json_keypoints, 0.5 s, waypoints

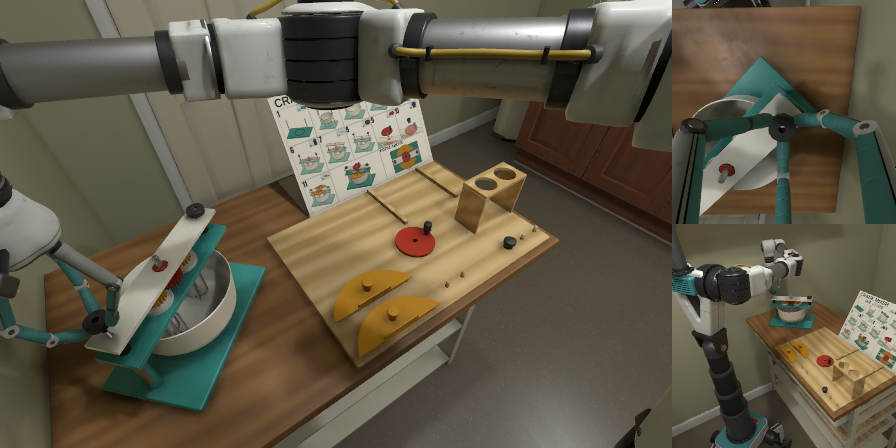R 626 67 218, 1 0 -100, 87 48 0, 25, tips 0 -20 199, 16 9 199, -16 8 199. Base. Camera 216 132 616, 35 -62 -70, -89 -45 -5
{"arm": {"points": [625.3, 67.3, 338.5, 606.2, 56.2, 218.4, 645.7, 78.1, 218.6], "thumb": [0.0, -20.2, 198.7], "index": [15.9, 9.1, 198.6], "middle": [-16.4, 8.4, 198.9]}, "base": [0.0, 0.0, 0.000]}

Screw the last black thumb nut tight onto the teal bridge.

{"arm": {"points": [623.2, 68.0, 336.2, 610.6, 60.5, 216.2, 637.0, 75.2, 216.3], "thumb": [0.0, -8.5, 195.2], "index": [2.9, -0.4, 193.7], "middle": [-3.0, -1.2, 193.9]}, "base": [0.1, 0.1, 0.000]}
